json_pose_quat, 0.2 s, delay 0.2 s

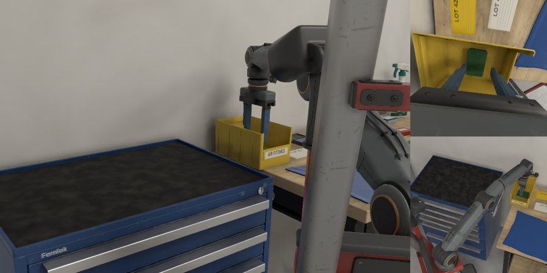R 800 303 81, 0 0 -100, -71 -70 0, 72. Camera -750 286 508, 96 12 -27, 13 -99 2
{"arm": {"position": [0.800, 0.303, 0.081], "rotation": [0.000, -0.923, 0.386, -0.002], "gripper": 0.072}}

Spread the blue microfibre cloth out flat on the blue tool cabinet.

{"arm": {"position": [0.778, 0.276, 0.154], "rotation": [0.001, -0.936, 0.351, -0.003], "gripper": 0.067}}
